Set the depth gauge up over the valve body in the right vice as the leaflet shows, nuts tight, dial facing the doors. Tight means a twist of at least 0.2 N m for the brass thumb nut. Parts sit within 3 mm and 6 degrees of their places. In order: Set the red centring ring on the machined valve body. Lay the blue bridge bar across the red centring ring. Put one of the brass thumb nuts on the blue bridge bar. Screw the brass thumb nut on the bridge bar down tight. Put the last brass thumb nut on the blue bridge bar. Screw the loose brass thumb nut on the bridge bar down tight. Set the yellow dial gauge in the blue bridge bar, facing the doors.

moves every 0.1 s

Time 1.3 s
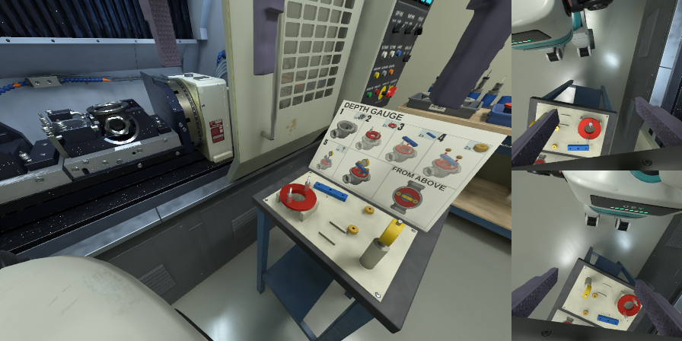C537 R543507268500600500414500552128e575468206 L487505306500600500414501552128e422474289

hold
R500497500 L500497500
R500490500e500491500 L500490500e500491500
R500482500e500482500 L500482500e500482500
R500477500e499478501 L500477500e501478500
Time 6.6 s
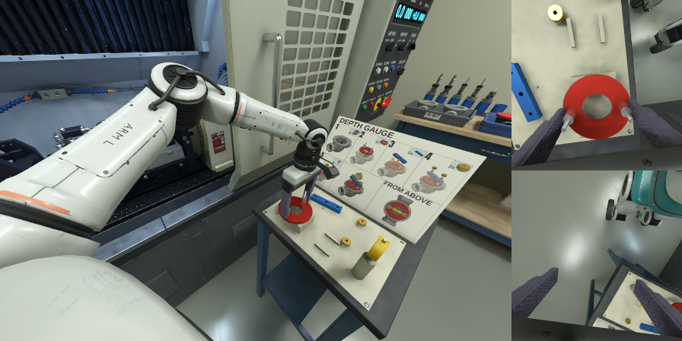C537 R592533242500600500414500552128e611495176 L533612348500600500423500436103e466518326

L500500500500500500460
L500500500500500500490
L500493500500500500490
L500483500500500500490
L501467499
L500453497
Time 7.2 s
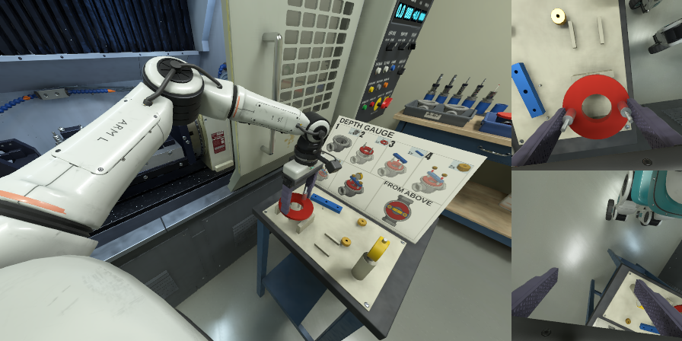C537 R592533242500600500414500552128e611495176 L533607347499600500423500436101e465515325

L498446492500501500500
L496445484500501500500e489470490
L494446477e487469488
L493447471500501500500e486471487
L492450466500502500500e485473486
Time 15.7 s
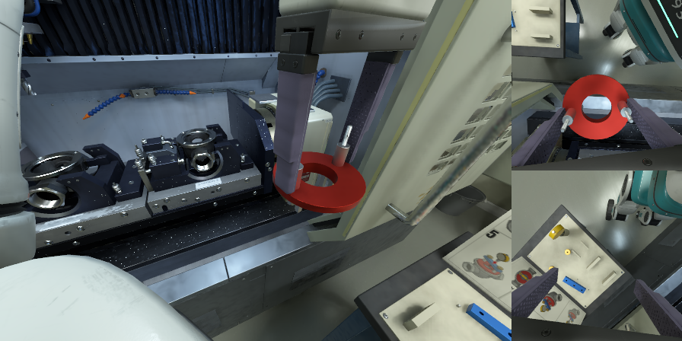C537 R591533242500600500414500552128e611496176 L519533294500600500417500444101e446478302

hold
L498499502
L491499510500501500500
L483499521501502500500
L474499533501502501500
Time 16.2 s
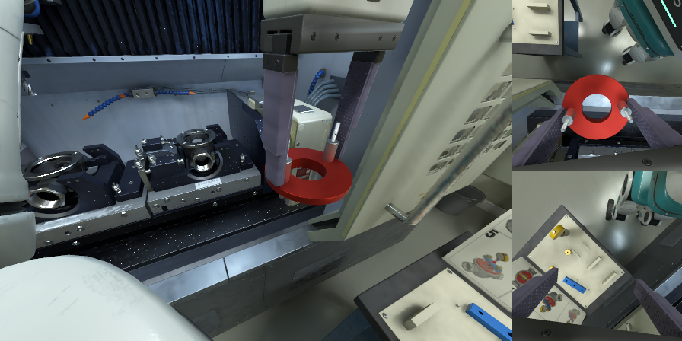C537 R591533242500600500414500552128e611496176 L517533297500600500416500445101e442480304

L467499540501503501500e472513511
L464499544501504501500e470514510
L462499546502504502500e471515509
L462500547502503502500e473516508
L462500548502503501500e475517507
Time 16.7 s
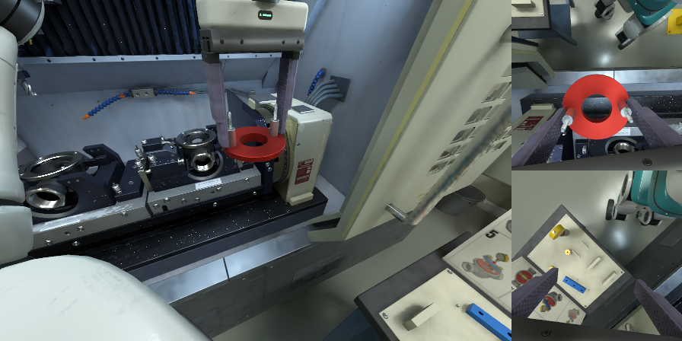C537 R591533242500600500414500552128e611496176 L496534323498600503413500451101e426488310

L462499548502504501500e478517505
L462499547502504501500e481515504
L462500547502503502500e484514504
L462500547502503502500e487512503
L462501547e490511503
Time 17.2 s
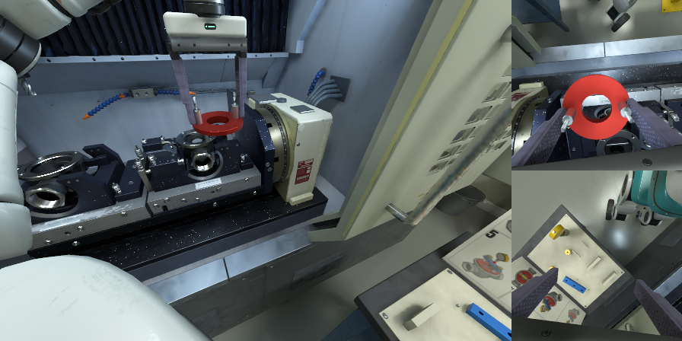C537 R591533242500600500414500552128e611496176 L475534349497600506409500458101e416497312

L462501547501502501500e493510503
L463502548502502501500e497508503
L464502547502502501500e502507505
L465502544e506505506
L468502541502501500500e509503506
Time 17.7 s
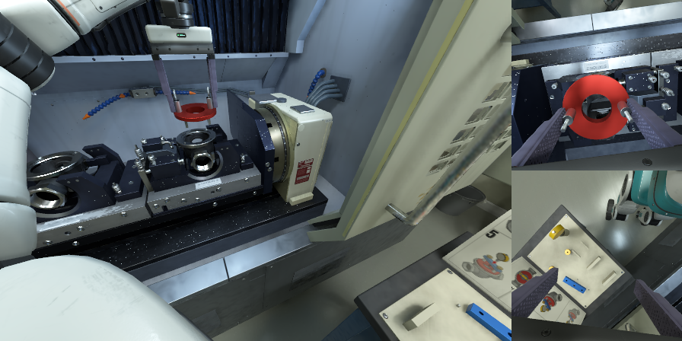C537 R591533242500600500414500552128e611496176 L454537374497600506408500461101e415501315

L475501533502501501500e511501505
L483500524502501501500e510500505
L492498513e506499502
hold
hold
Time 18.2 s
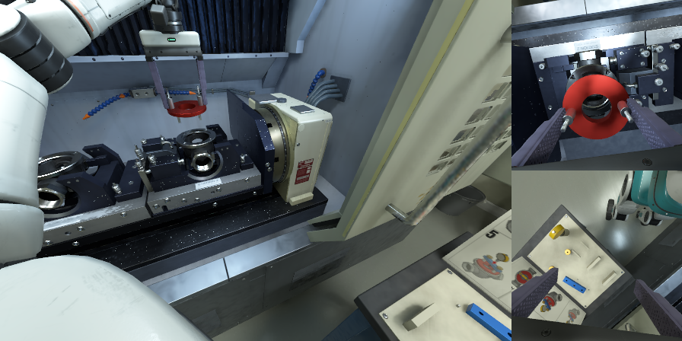C537 R591533242500600500414500552128e611496176 L446538385497600508408500462101e419502317

L501498499
hold
L501500500499500500500
L504504502496501498500
L506511504493501497500
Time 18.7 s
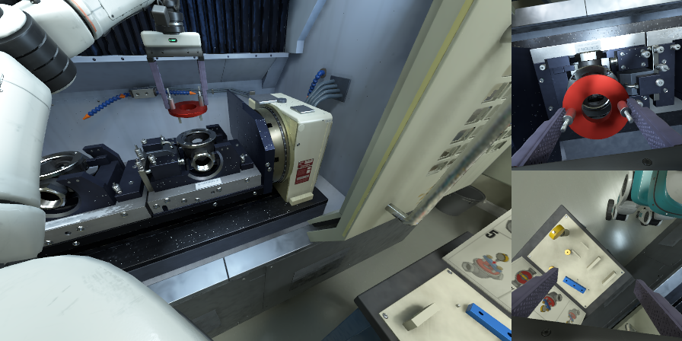C537 R591533242500600500414500552128e611496176 L446539385498600506407500462101e421502318

L504520504494500498500
L502527502
L500529500
L500527499
L500521499
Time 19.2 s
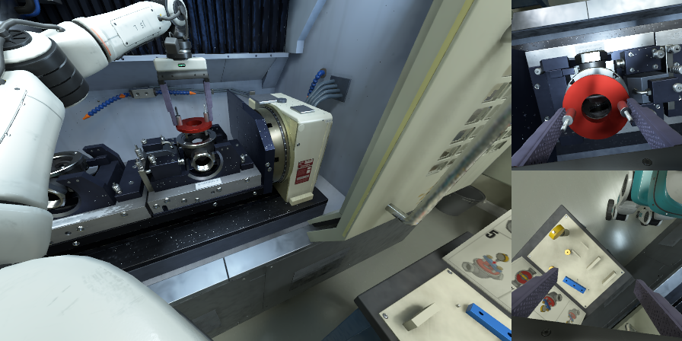C537 R591533242500600500414500552128e611496176 L448553386500600501407500462101e419509320

L500515499
L500507499
hold
hold
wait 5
L500499500
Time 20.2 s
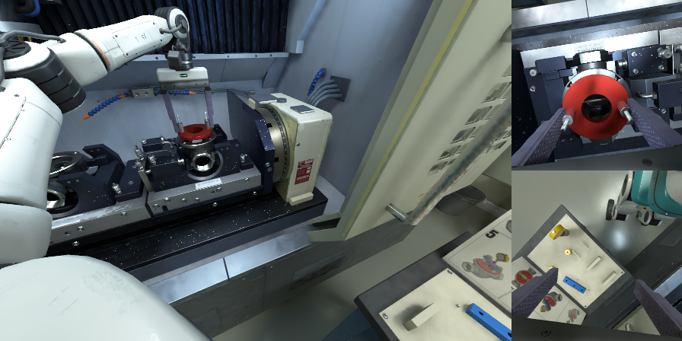C537 R591533242500600500414500552128e611496176 L447558386500600500407500462101e416511320

L500501500
L500504499
L499504499
L499504500
L500504500
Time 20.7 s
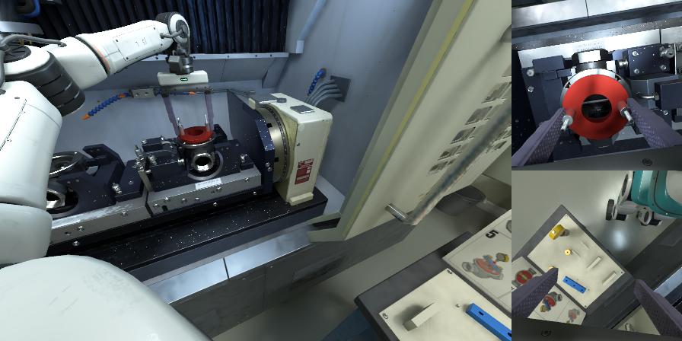C537 R591533242500600500414500552128e611496176 L447560386500600500407500462101e415512320

L501503499
hold
L500500500
hold
hold
L500499500
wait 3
L500500500500500500527
hold
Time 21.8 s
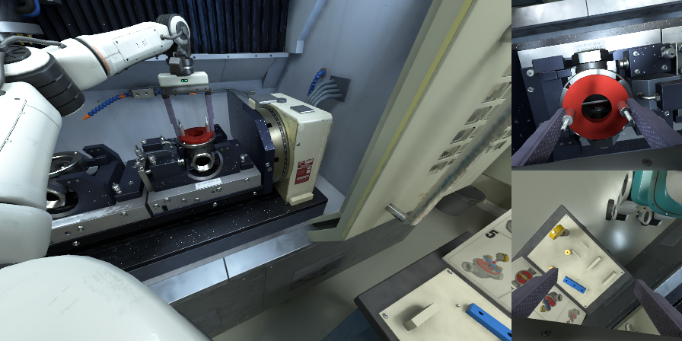C537 R591533242500600500414500552128e611496176 L447561386500600501407500462101e415512321

hold
hold
hold
hold
L500495499
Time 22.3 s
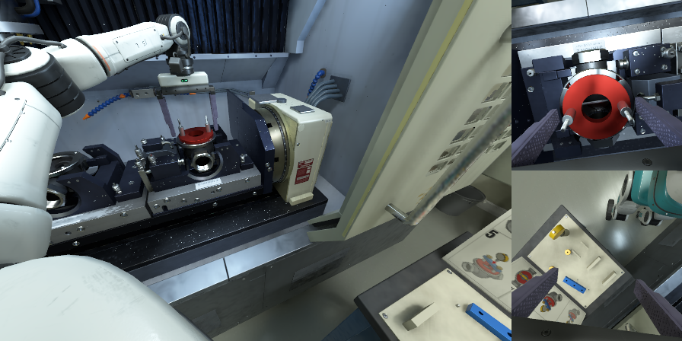C537 R591533242500600500414500552128e611496176 L447561386500600501407500462128e415512321

L500483499
L502470497
L506459492
L514457482
L525467468
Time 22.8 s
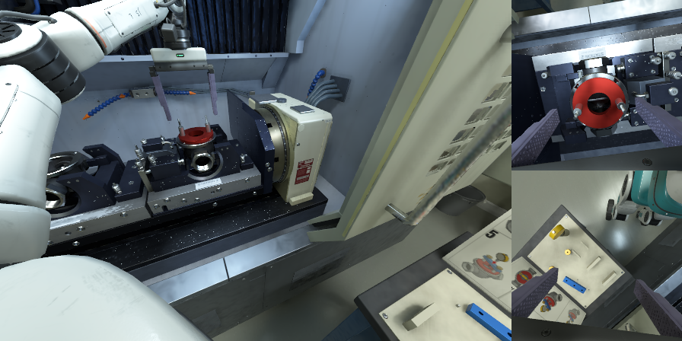C537 R591533242500600500414500552128e611496176 L450544382500600501407501462128e420505319

L533479458
L536487453e490487488
L537493452e493484487
L538496451e497488490
L538498451e502491494
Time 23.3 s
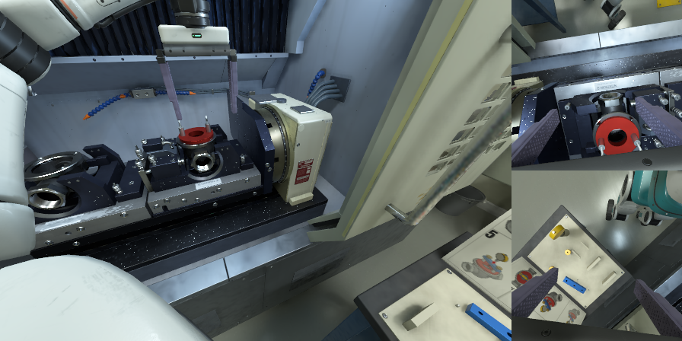C537 R591533242500600500414500552128e611496176 L470537357499600502407500462128e416499314

L538498451e506490496
L539497451e510488496
L539498450e514487496
L539498450e518485495
L539498451e521483494
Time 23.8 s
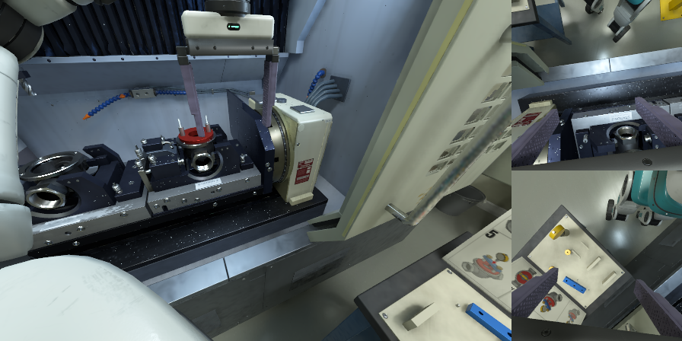C537 R591533242500600500414500552128e611496176 L489535333499600501407500462128e423491311

L539498451e525483493
L539498451e527483492
L538498451e530483490
L536498454e530484489
L533498459e529486489
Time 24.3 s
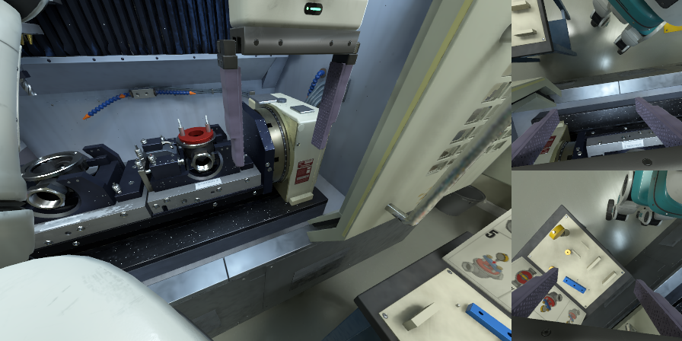C537 R591533242500600500414500552128e611496176 L511534304499600501407499462128e438481306

L527499467e524490490
L519500477e516494492
L509500489
hold
L500500500
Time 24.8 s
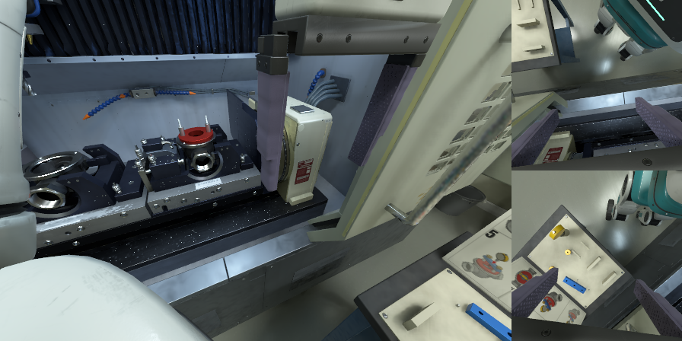C537 R591533242500600500414500552128e611496176 L519533294500600501407500462128e446478302

hold
hold
hold
L500500501
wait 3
B500500499
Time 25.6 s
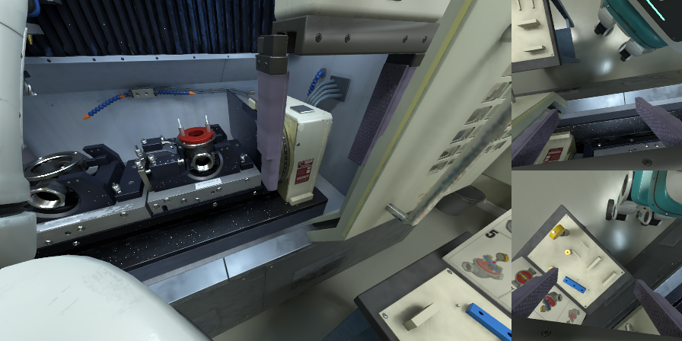C537 R591533242500600500414500552128e611496176 L519533294500600500407500462128e446478302

B499500493
B498500484
B497500474
L501500499 B495500465
R500500499 B494500456
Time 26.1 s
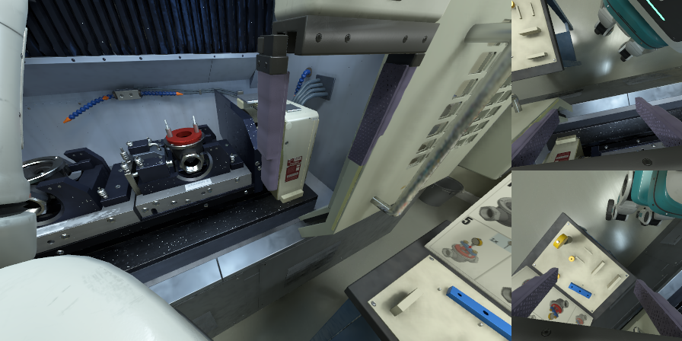C537 R591533242500600500414500552128e611496176 L520533294500600500407500462128e446478302

B493500449
B492501442
B492501435
R500500499 L500500499 B491501430
B490500426
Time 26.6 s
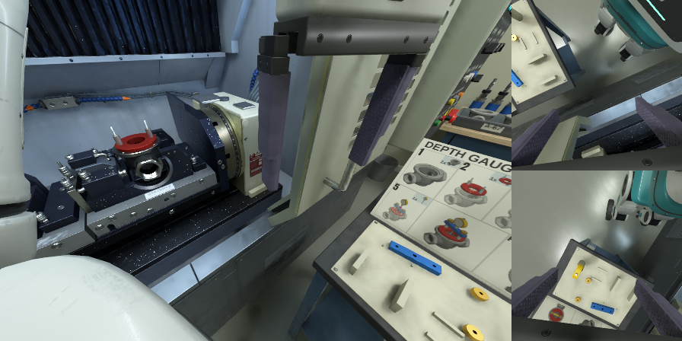C537 R591533242500600500414500552128e611496176 L520533294500600500407500462128e446478302

B490500423
B490501421
B490501421
B489501421
B490501422
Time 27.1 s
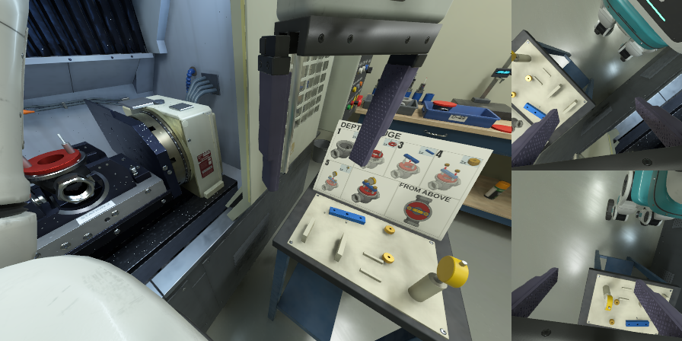C537 R592533242500600500414500552128e611496175 L520534294500600500407500462128e446478302

B490501424
B491500429
L500500501 B491500434
B492501439
B493501446
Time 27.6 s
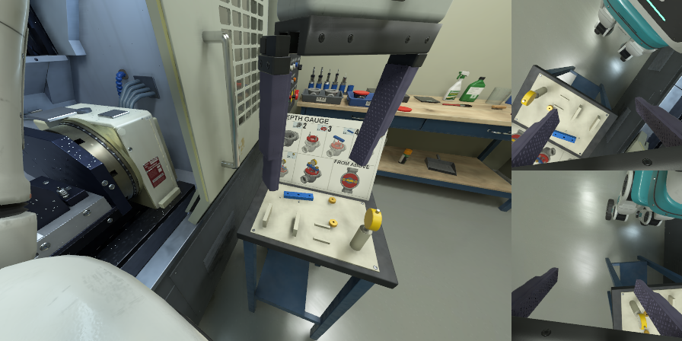C537 R592533242500600500414500552128e611496176 L520533294500600500407500462128e446478302

B494500454
R500500501 B495500462
L500500500 B496500471
B497500480
R499500501 L499500501 B499500489
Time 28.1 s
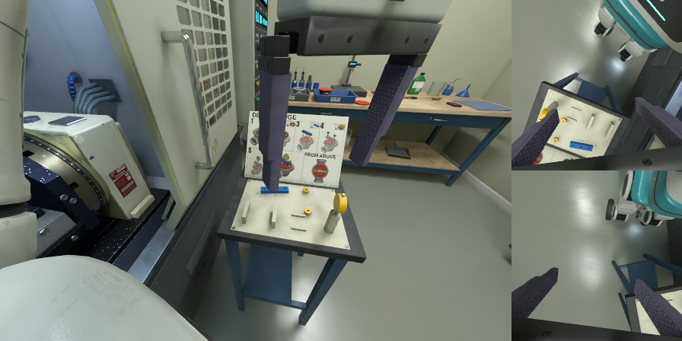C537 R592533242500600500414500552128e611496176 L520533294500600500407500462128e446478302

L499500501
R500500502
hold
hold
hold
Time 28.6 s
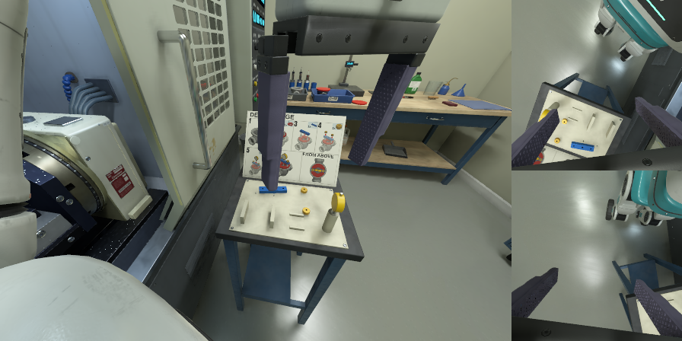C537 R592533242500600500414500552128e611496176 L520533294500600500407500462128e446478302

L500505513500501500500
L499511527500503500500
L499517539500505500500
L499520548500506500500e497517518
L498522553500506500500e498518518
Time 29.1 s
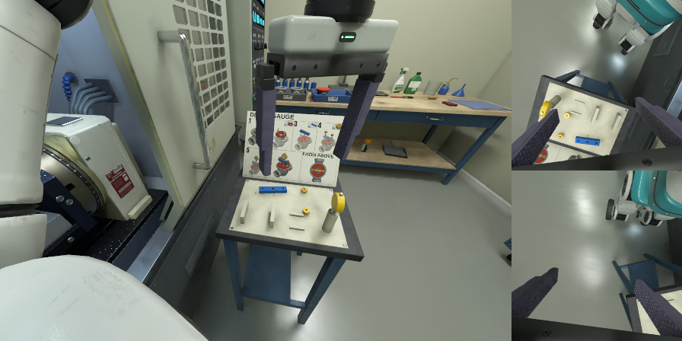C537 R591533242500600500414500552128e611496176 L519540310500600500405500469128e445484309

L498523555500506500500e500519518
L499524555501507500500e502520517
L499525555501507500500e504520516
L499527554501506500500e506521515
L498529554501506500500e509521514
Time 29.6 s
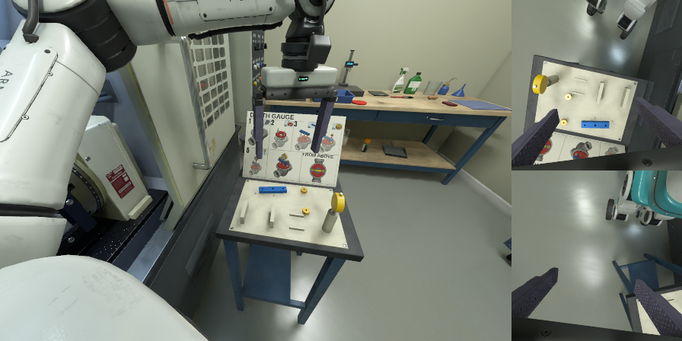C537 R591533242500600500414500552128e611496176 L518554340500600500402500481128e447496319

L499531552501507500500e511522513
L499533551501507499500e513523512
L500536548501506499500
L499539545501505500500
L500544541501504500500
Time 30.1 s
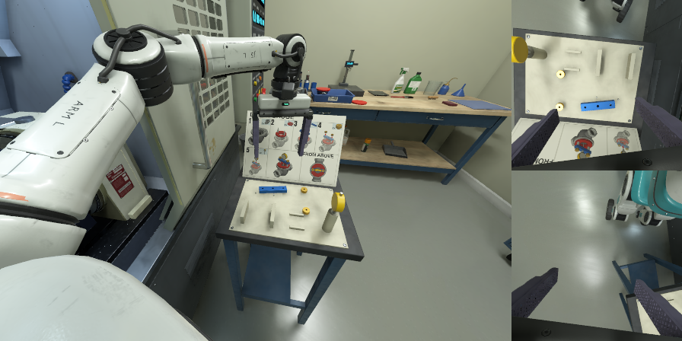C537 R592533242500600500414500552128e611495176 L517570365500600499400500492128e455509325

L501547536
L501549528501502500500
L501548520
L501540512501501499500
L501530506501501499500
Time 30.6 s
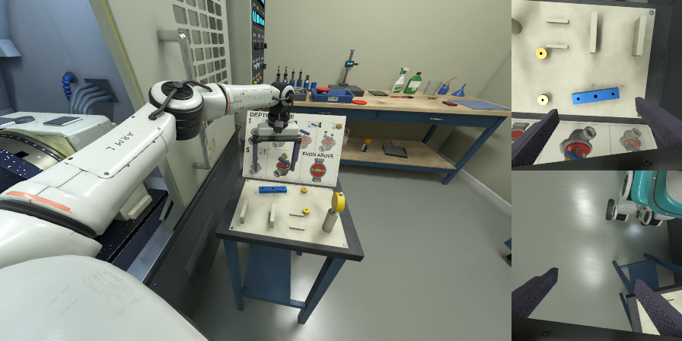C537 R591533242500600500414500552128e611496176 L516598381500600499400500496128e463526329

L501516502
hold
L501500500
hold
L500501500
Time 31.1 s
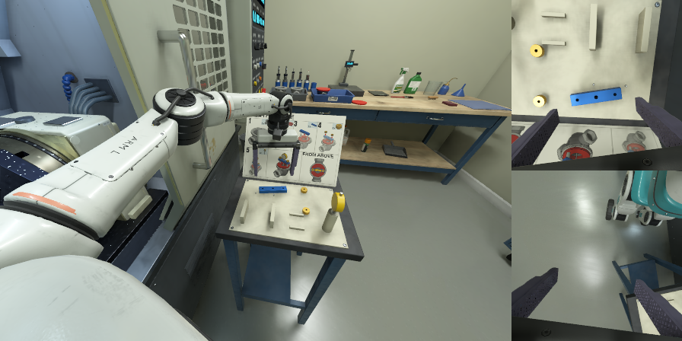C537 R592533242500600500414500552128e611496176 L516602382500600500400500497128e463528329

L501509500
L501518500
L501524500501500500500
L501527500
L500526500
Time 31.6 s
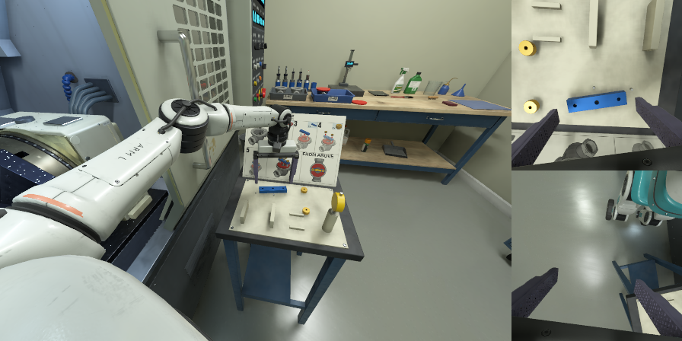C537 R592533242500600500414500552128e611496176 L517614381500600501400500497128e464532330

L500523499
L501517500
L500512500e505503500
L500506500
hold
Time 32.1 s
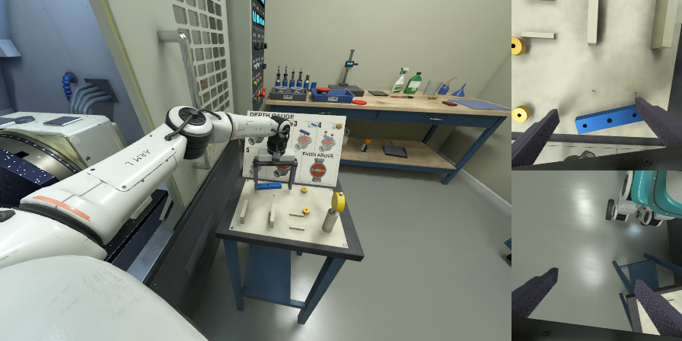C537 R591533242500600500414500552128e611496176 L517621381500600501400500496128e465536330

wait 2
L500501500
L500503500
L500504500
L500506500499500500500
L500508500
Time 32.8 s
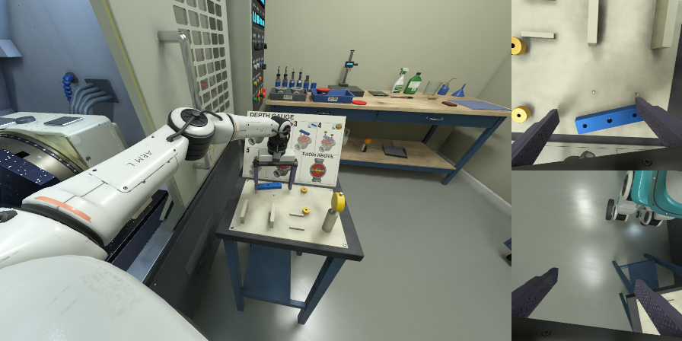C537 R592533242500600500414500552128e611496176 L517621382499600500400499496128e466536330

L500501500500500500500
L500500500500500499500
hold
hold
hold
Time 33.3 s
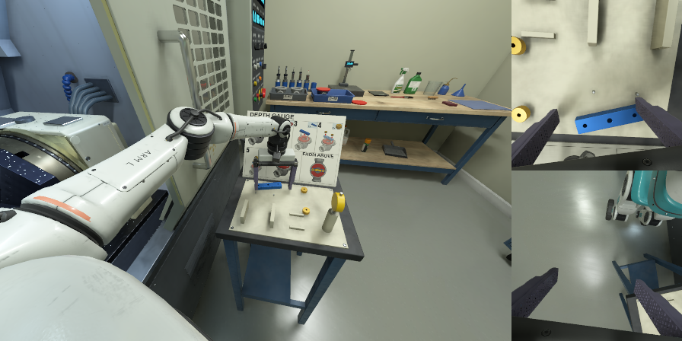C537 R592533242500600500414500552128e611496176 L517621382500600501400500496128e465536329

hold
L500490500
L499480501
L492482509499496499500
L486493515499493499500
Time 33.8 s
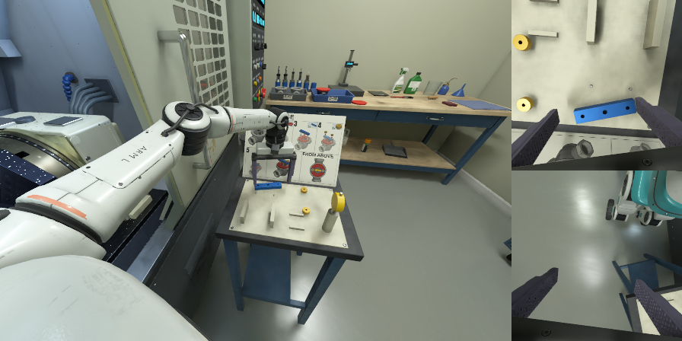C537 R591533242500600500414500552128e611496176 L514615384501600500400501492128e464534330

L488510513499494500500
L494522507
L498523502
L499516501501500500500
L500509500
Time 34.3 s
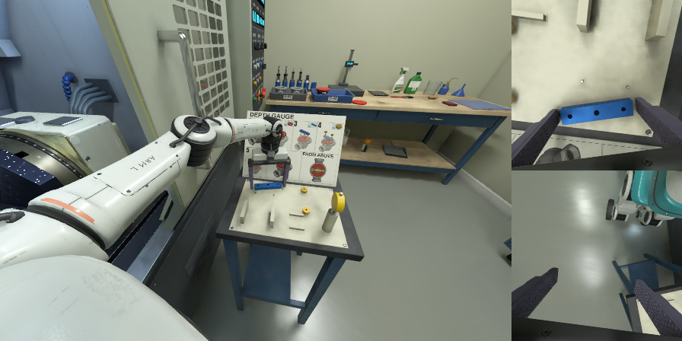C537 R592533242500600500414500552128e611496176 L512624387500600499401500489128e466540329

hold
hold
hold
L500500501500500500460
L500500501500500500460
L500500500500500500460
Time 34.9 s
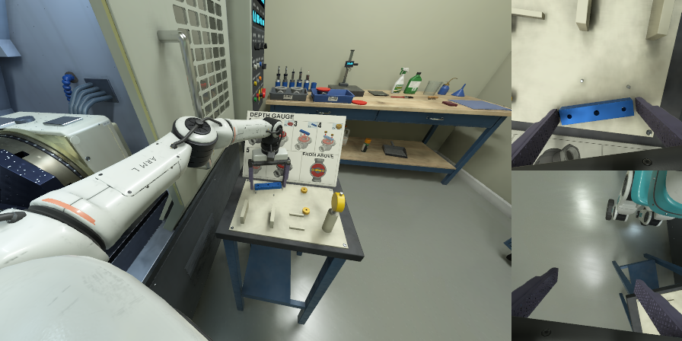C537 R592533242500600500414500552128e611496176 L512624387500600500401500489128e467541329

L500500500500500500460
L500500500500500500490
L500500499500500500490
L500493499500500500490
L500481500
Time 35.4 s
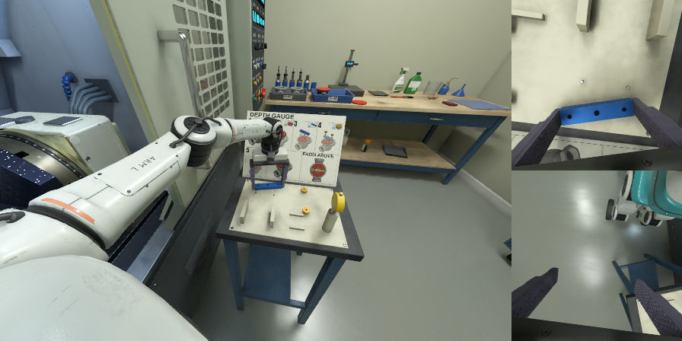C537 R592533242500600500414500552128e611496176 L512623386500600500401500489115e466540329

L500466501500499500500
L500454500500498500500
L500445499500498500500
L500441499
L500440494499498500500
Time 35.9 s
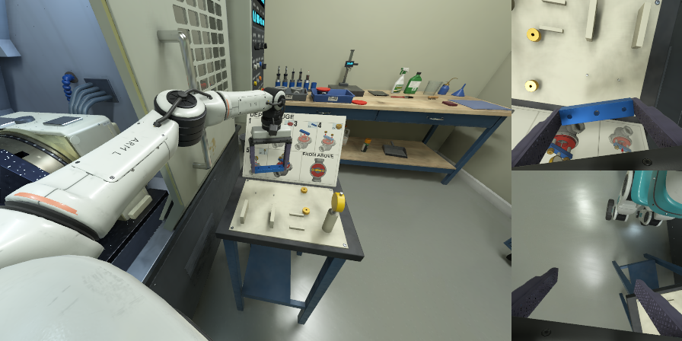C537 R592533242500600500414500552128e611496176 L512598387501600500401501486115e464527329

L501441485e492465493
L501445474500498500500
L502451464500497500500
L504457457500495500500
L504462451499493500500
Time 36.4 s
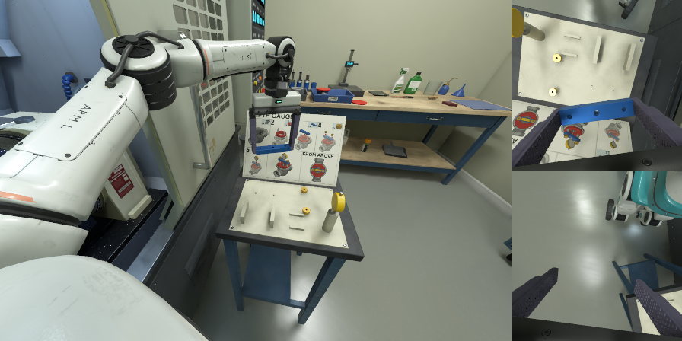C537 R592533242500600500414500552128e611495176 L513569371501600501402501480115e454508325

L504467448499492500500
L504470446499492500500
L505472444499492500500
L505474443499492500500e491477485
L505475443499492500500e494477484
